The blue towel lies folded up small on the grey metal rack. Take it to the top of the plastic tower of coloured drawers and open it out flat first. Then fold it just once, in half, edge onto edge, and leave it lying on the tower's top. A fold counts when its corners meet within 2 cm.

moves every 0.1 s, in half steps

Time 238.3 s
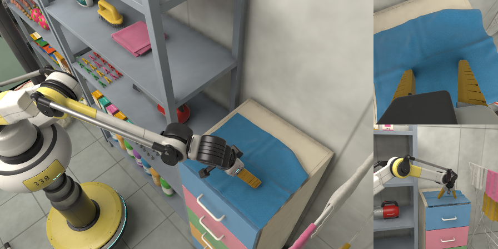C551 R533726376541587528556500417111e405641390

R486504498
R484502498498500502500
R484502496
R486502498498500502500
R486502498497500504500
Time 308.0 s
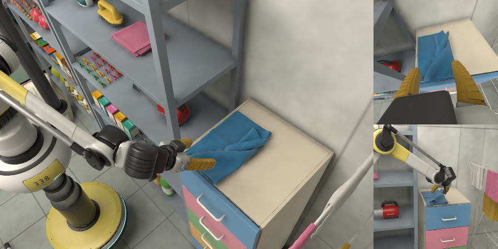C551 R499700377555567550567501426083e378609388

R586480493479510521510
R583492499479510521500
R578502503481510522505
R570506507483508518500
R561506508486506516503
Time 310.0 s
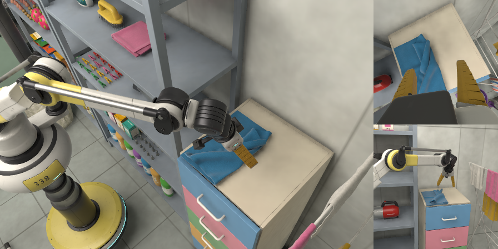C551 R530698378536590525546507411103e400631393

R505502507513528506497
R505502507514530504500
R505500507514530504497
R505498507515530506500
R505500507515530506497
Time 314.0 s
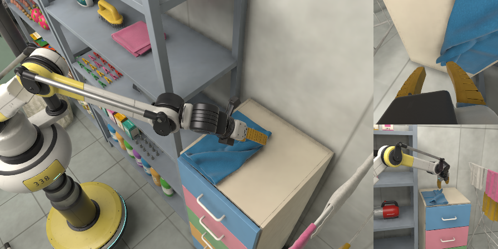C551 R542703390560575526426541553058e399627397

R505504507522526505500
R507506505520526505494
R507506505520526505500
R505504507522526505500
R505504507522526505504
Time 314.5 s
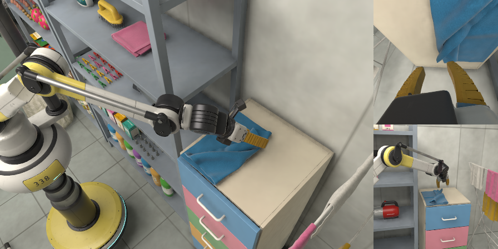C551 R544704392563573526440524577059e399627398

R505504507520524505500
R505506505520524505500
R505504505520524505500
R503504505516520504500
R503504505514516504500
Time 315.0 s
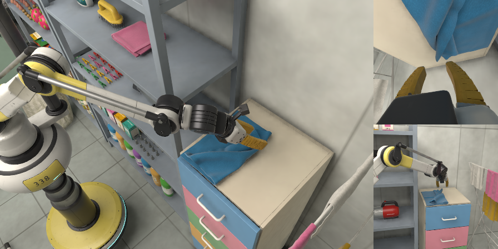C551 R545705393566571525458507590056e399627399

R504502503512514504500
R502502500508510501500
R502502502506508501500
hold
R500500500
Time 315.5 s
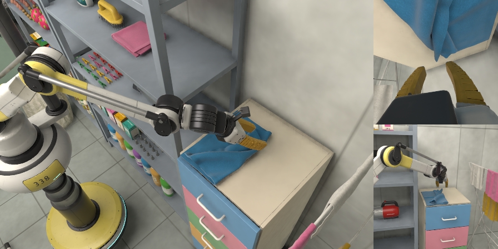C551 R546706394567570524466500594056e400628399

hold
hold
R504502503500502500497
R509506507500502500490
R515510510500504500500
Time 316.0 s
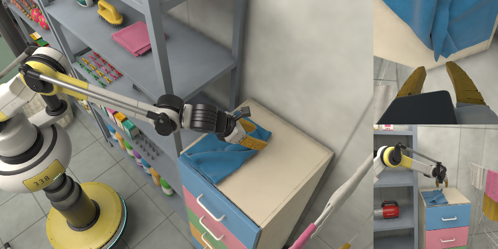C551 R547706394567570524467500594055e400628400

R517514510500506500500
R517516510500506500496
R515516510500506500492
R513516508
R511518506498504500500
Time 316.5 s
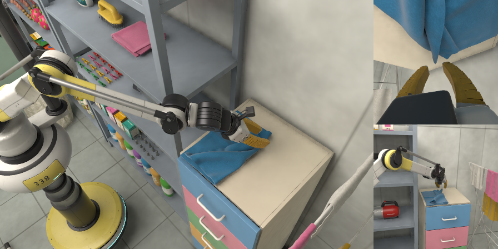C551 R551710397568571521471500596039e403632401

R510520503
R509522505500500500496
R508520503
R506516501
hold
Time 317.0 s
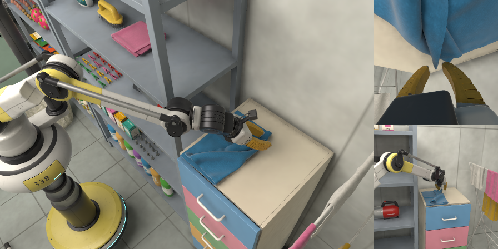C551 R553715398568571520472500596035e405636402

hold
hold
R500502502500500500491
R500504502500500500480
hold
hold
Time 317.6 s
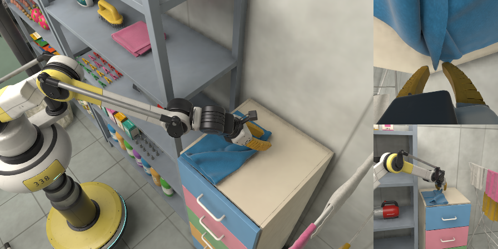C551 R553716398568571520472500596035e406637402

hold
hold
hold
R500500500500500500484
hold
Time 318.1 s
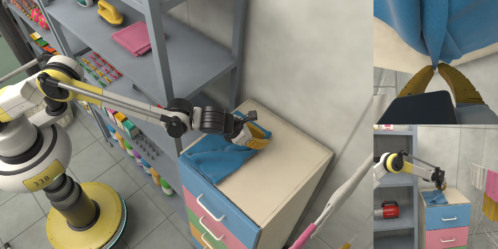C551 R553716398568571520472500596002e406637402

hold
hold
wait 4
R500494502
R499488504500496500500
R497480508500494500500
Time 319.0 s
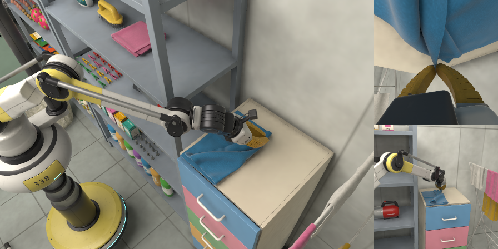C551 R553715398568571520471500596000e405636402

R497476510502492498500
R496472516502488498500
R495470520503484496500
R493470523503480496500
R488472527503478494500
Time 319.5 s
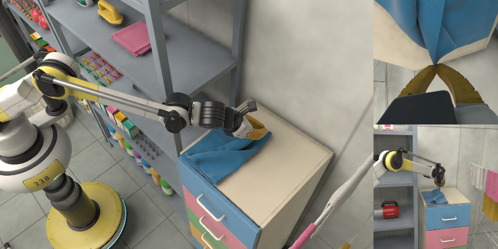C551 R552708402567569528461500592000e404634401

R484476530503476492500
R479480534505476495500
R479484536505474495500
R481490536505474495500
R483494534505472495500
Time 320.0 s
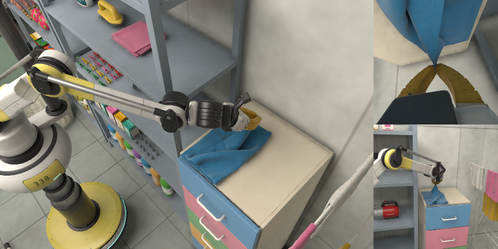C551 R547703412561564546440500580000e402631401

R483494534505472497500
R484494532505476497500
R484496528505480497500
R487498522504484499500
R492500513502488498500
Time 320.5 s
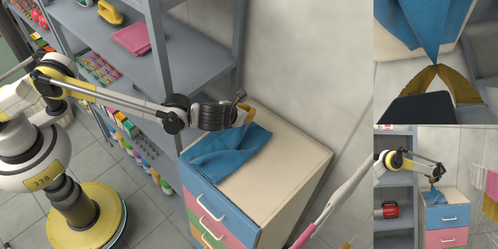C551 R543701420553561559426500567000e403633400

R497502508
hold
hold
hold
R495500507502494500500
R490500515502490500500
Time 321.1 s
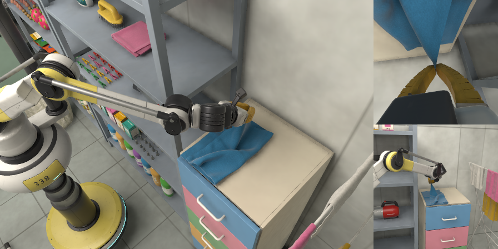C551 R542702421551560562423500564000e404634400

R489504525504484499500
R486506530505480497500
R486508530505478497500
R486512530506476497500
R488516531506478497500
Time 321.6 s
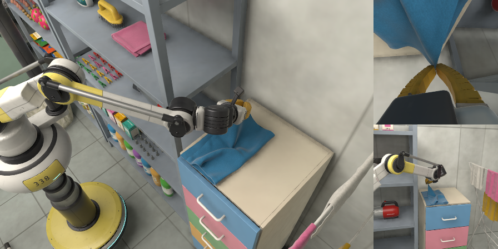C551 R539703428542557571414500551000e407640400

R490520529504480499500
R491518523504484499500
R496514514504488499500
R499508506
R500504502500496500500
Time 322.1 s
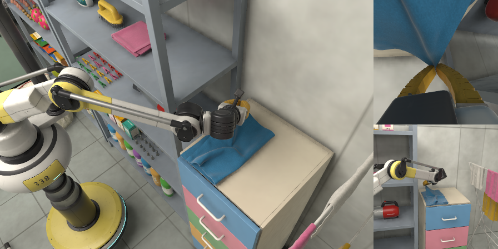C551 R537707434532553578408499538000e410647400

hold
hold
hold
hold
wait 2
R499500504
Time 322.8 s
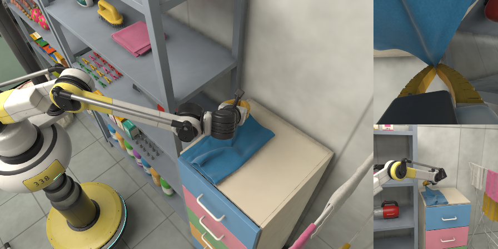C551 R537708434531553579407500537000e410648400

R499504506
R503508510502502498500
R505510511
R502512512502500498500
R502516512504500499500
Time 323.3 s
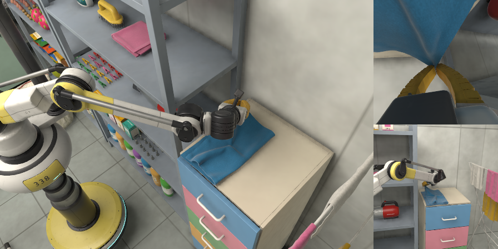C551 R537710436532552579407500538000e411648401

R505518509
R505520507
R505522505502500498500
R503522505502502498500
R504524503
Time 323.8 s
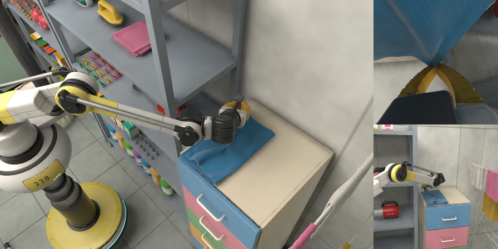C551 R538715438534549580408500539000e412652402

R502524502
R502520502
R500516502502502498500
R500514500
R500510498500500500500
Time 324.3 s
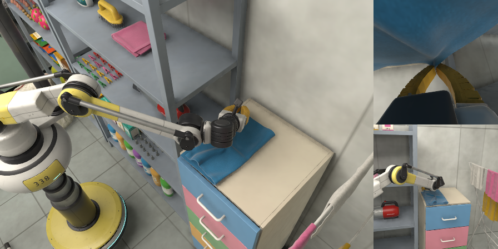C551 R539720439535548580408500540000e413655402

R500506500
hold
hold
hold
R502500498500500500540
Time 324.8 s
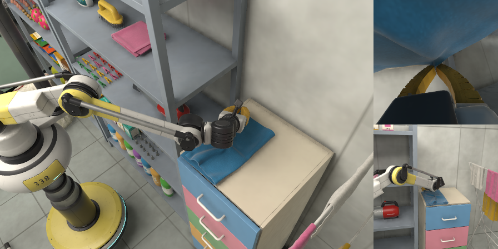C551 R539721438535548580408500540000e413655402

R500500500500500500540
R500500500500500500540
R500500500500500500540
R500500500500500500530
hold
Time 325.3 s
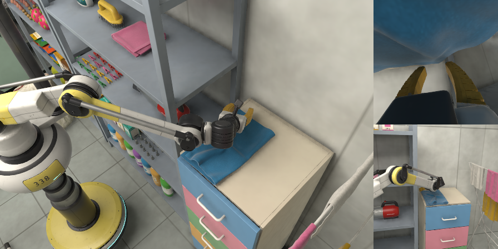C551 R539721438535548580408500540053e413655402

hold
hold
R500494498500500500504
R500486498500500500514
R501476496
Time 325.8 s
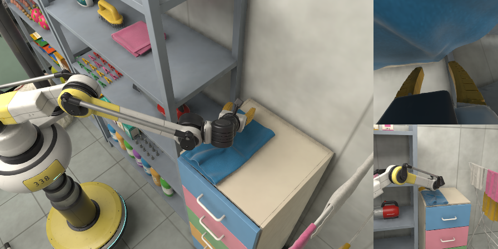C551 R539719438535548580408500540068e413655401

R499470494500500500508
R499470492498502500500
R497470492494502501508
R498470488494502503500
R496472483494504503504
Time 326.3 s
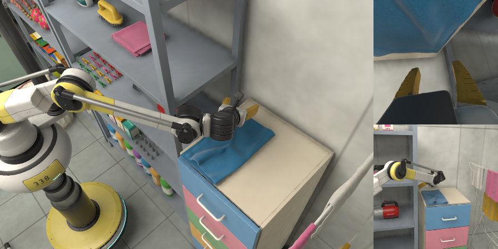C551 R538711436535552578409500541085e411649401

R496480483494504503500
R497486490
R499494494
hold
hold
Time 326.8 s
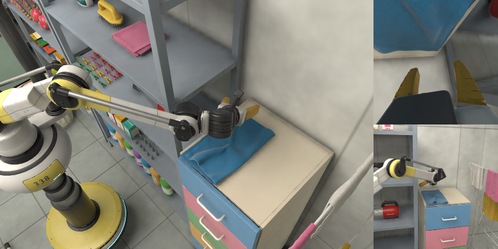C551 R538708433536554576409500542089e409645401

hold
R495496493498502502500
R490492485496504501503
R483488474496506501500
R479488465494508503497
R472488456491510505500
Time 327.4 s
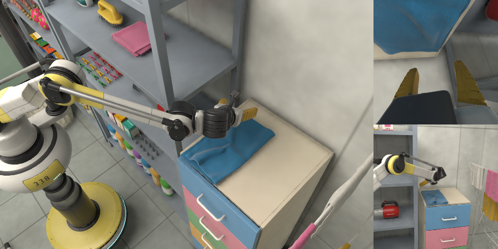C551 R534706428538557573411500546092e406638400

R465486449489512507492
R461488444489512507500
R461490442489512509500
R461496444489514509500
R461498448489512507496
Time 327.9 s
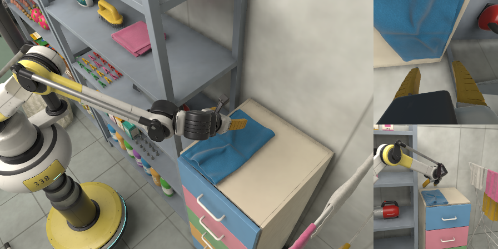C551 R524704414542566562418500557084e396624397

R459500448489512509500
R457504448488510511497
R456506450488510511500
R458508454488510511496
R458512454488512511500
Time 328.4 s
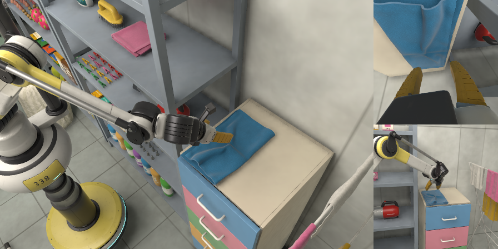C551 R513705400543575551424499565074e388615396

R456514452488512511497
R454516449488510511500
R458518450488510511500
R463518459491510509500
R470518466493508507497
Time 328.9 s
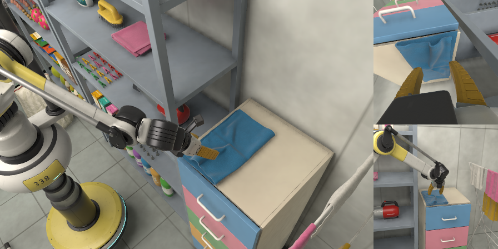C551 R502709388541582540430500572072e382610394

R477514475493506505500
R484510482495504505500
R489504490
hold
R500500500
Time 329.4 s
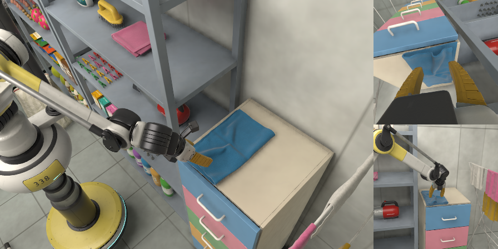C551 R497711383539585536433500575069e381609394

hold
R502500500498500500491
R502502502495500503500
R501502504495500505476
R503504506493500509500
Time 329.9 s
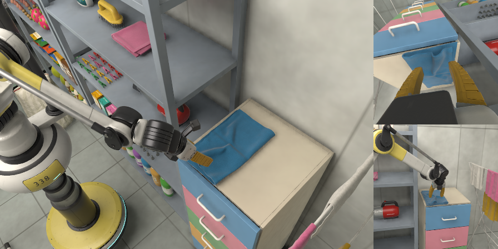C551 R498711384537586533433500575069e381609395

R503506508488498513460
R505510511486498514500
R503512510486500514478
R501512508486500512500
R501512506486500512493
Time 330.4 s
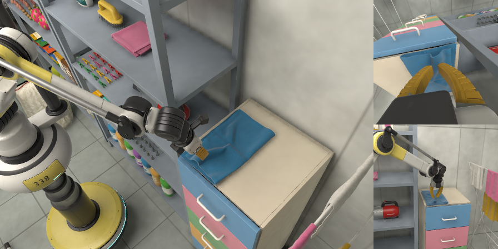C551 R498714386527593525433500574014e385611398

R501514508488500515500
R501516506488500515500
R499516504490500511500
R500512502493500507500
hold
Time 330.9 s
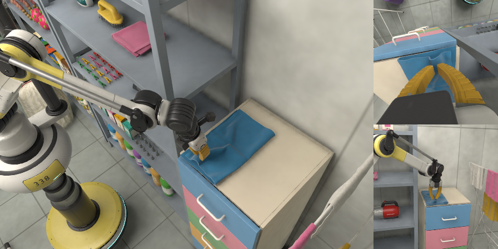C551 R498718387516598515433500574009e389614400

R500502500498500502500
hold
hold
R500502502
R497506504
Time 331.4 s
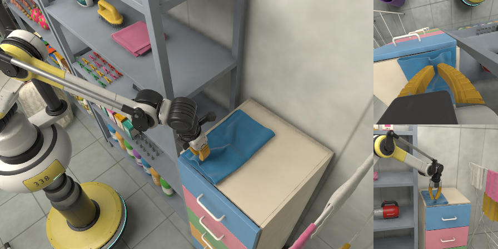C551 R498718388515598514433500574009e389615400

R495508503
R494508503
R494508503
R495508505
R495510505500500500497
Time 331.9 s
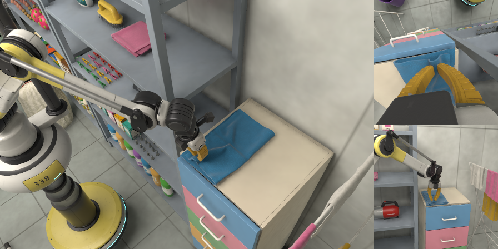C551 R497721389516598514433500574009e389614401

R495510505
R495508505
R495508503
R495508503500500500506
R495508503
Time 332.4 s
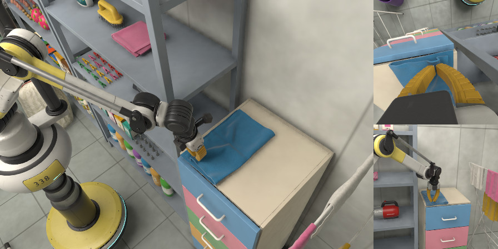C551 R496723390516598514433501574002e389614401

R495508503
R495508503
R495510503
R497510504500500500497
R497508504
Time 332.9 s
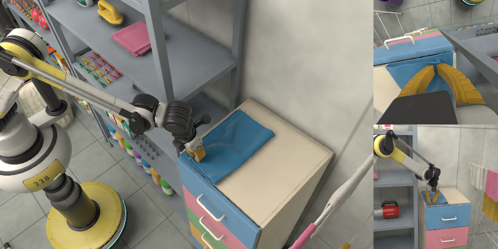C551 R495725391516598514433501574008e389614401

R500500500
R500498498500500500507
hold
hold
hold
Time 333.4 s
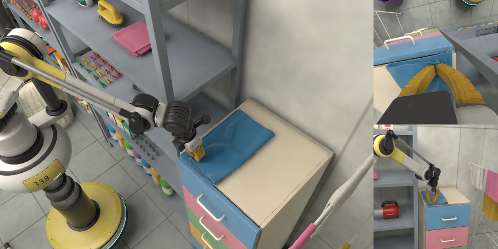C551 R495725391516598514433501574003e389614401

hold
hold
R500496502
R500492502
R500488502
R498484502500500502514
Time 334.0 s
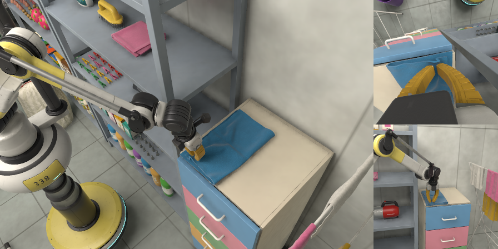C551 R495723391516598514433501574006e388614402

R498480500
R500480500500500500527
R502482500
R502482500500500500524
R500482500
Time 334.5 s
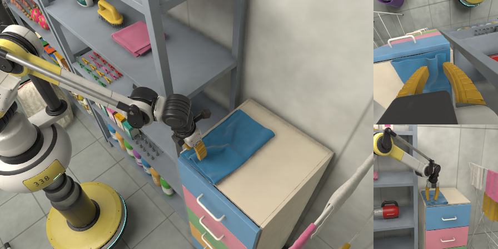C551 R495719391515598513433500574039e387612402

R500480500500500500513
R500480500
R502482498500500498506
R502486498
R502490498500500500500
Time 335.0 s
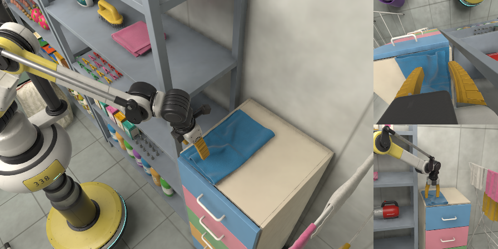C551 R495713391516598513433501574067e385610402

hold
R500498500
hold
hold
R500504500500500500497
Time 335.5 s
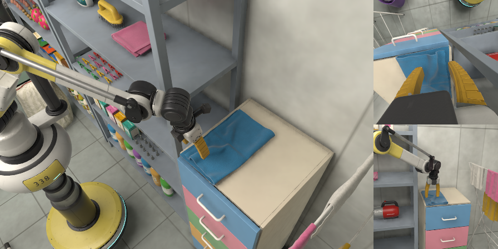C551 R495712391515598513433501574067e385610402

R500508500500500500492
R500514498
R502516498500500500487
R503518496
R503520496500502500494
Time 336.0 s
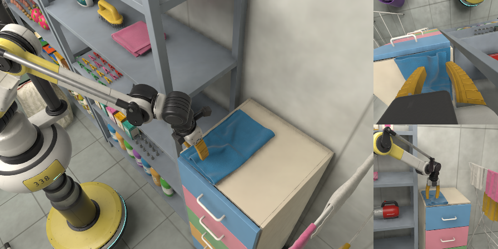C551 R495716390516598513433501574054e386612402

R503518496
R503518496502500500495
R502518498
R502518498500500500497
R502514500
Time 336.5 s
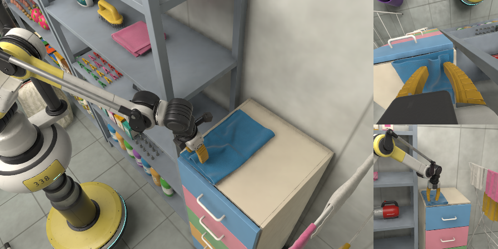C551 R496721389516598514433500574042e388614401

R502510500
hold
R500502498
hold
hold
hold
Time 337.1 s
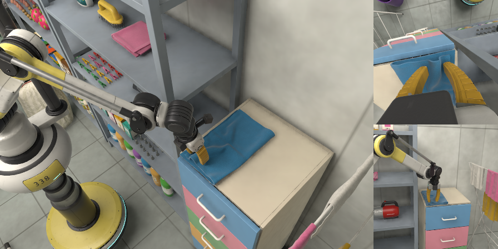C551 R496722389516598514433500574042e389614401

R500504502
R502508502
R502510500
R500510500
R500508500500500500497
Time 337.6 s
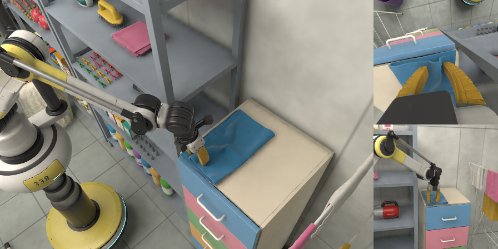C551 R496724389516598514433500574042e390615401

R500508500500500500508
R500510500
R500500500
hold
R500500500500500500515
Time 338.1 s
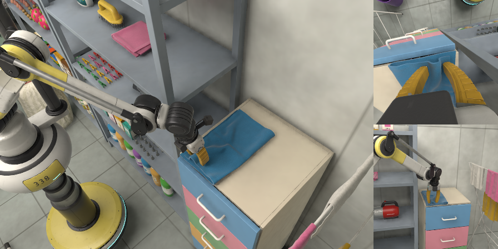C551 R496725390516598514433500574040e390615401

hold
R500500500500500500490
R502502500500500500490
R500502500500500500505
hold
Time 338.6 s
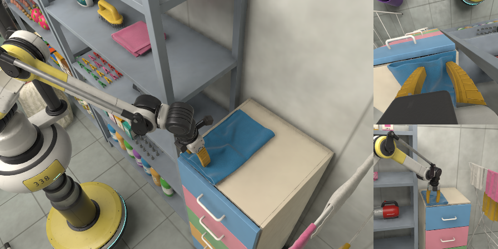C551 R496725390516598514433500574055e390615401

R498500502500500500510
R497500504
R497502504
R497502504
hold
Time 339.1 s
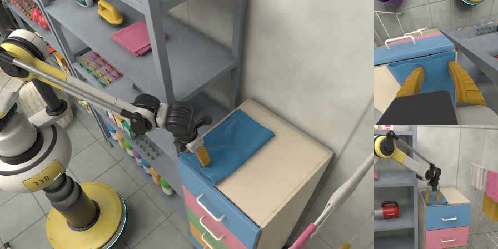C551 R496725390516598514433500574065e390615401

hold
hold
R500496500
R500490500
R500484500
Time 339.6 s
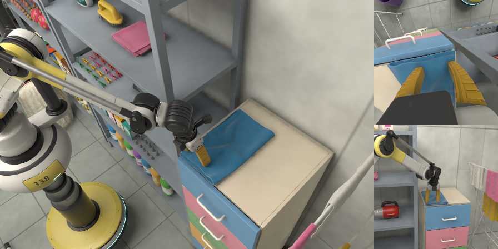C551 R495723390515598514433500574065e389614401

R500480500500500500505
R500478498
R498478498500500500510
R498476500
R500476500500500500515
